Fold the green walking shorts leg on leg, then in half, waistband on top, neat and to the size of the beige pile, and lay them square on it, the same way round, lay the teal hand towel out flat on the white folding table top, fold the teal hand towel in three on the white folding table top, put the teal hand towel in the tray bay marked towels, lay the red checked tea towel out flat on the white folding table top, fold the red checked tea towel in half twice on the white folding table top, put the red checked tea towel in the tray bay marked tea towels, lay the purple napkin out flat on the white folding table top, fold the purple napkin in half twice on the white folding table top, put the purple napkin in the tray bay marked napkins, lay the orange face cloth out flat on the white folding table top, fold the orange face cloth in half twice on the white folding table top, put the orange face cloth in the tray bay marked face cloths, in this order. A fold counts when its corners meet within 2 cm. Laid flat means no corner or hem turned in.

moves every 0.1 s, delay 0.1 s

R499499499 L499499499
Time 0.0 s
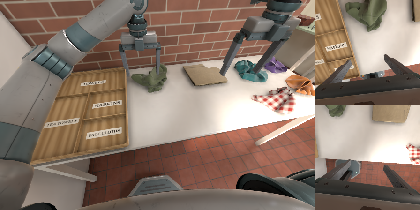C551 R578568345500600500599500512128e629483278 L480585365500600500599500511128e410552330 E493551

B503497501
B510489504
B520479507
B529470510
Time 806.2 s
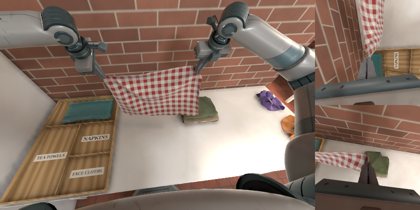C551 R550589380495591542599500512003e626560322 L429589366495591541511542410002e360524294 E493551

hold
hold
L500499498
hold
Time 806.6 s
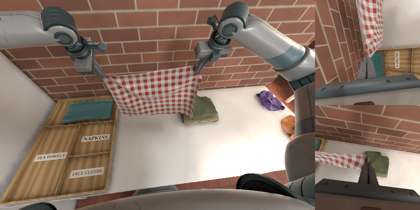C551 R551589380495591542599500511003e626560321 L429589366495591542510542410002e359524294 E493551

hold
R500499499
hold
hold
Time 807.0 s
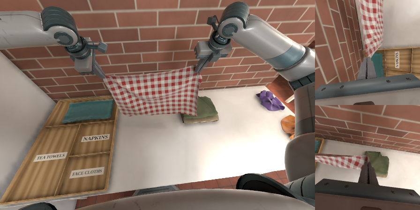C551 R551589380495591542599500512003e626560321 L429589366495591542510542410002e359524294 E493551

hold
hold
hold
hold
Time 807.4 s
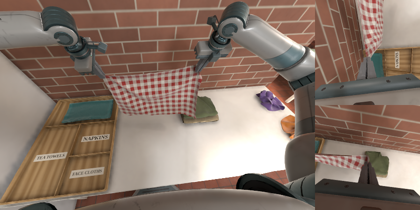C551 R551589380495591542599500512003e626560321 L429589366495591542510542410002e359524294 E493551

hold
hold
hold
hold
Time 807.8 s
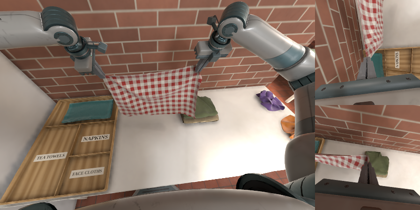C551 R551589380495591542599500512003e626560322 L429589366495591542510542410002e359524294 E493551

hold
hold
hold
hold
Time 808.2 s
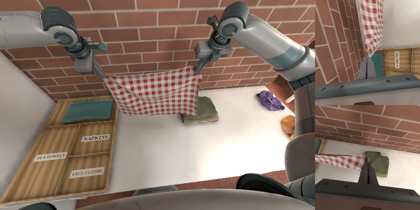C551 R551589380495591542599500512003e626560322 L429589366495591542510542410002e359524294 E493551

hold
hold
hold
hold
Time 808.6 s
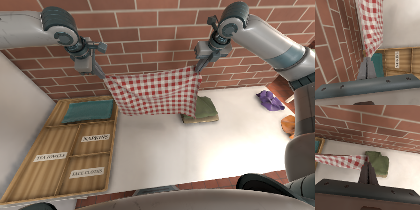C551 R551589380495591542599500512003e626560322 L429589366495591542510542410002e359524294 E493551

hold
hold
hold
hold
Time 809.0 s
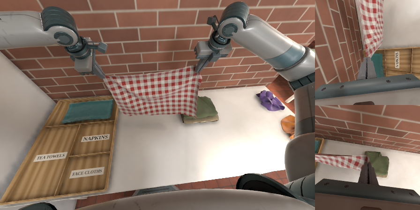C551 R551589380495591542599500512003e626560322 L429589366495591542510542410002e359524294 E493551

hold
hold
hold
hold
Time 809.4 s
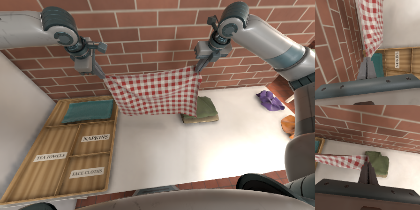C551 R551589380495591542599500512003e626560322 L429589366495591542510542410002e359524294 E493551

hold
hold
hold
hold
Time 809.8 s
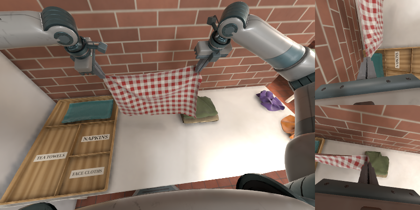C551 R551589380495591542599500512003e626560322 L429589366495591542510542410002e359524294 E493551

B493499500
B479497500
B463494499
B453493499
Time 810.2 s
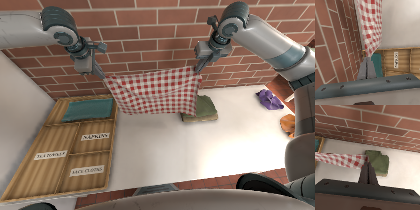C552 R551590378496591541599500511003e627560320 L429590365495591541510542410002e360524293 E493551

B450492499
B455493499
B467495500
B484498500
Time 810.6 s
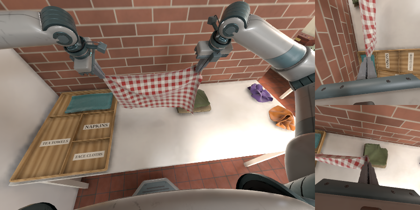C551 R550588381495590543599500512003e625560325 L429588367495590543510543410002e358525298 E493551

hold
hold
hold
hold
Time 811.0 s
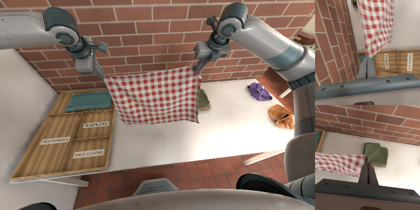C552 R551590380496591541599500512003e627560320 L429590366495591541510542410002e360524293 E493551

hold
hold
hold
hold
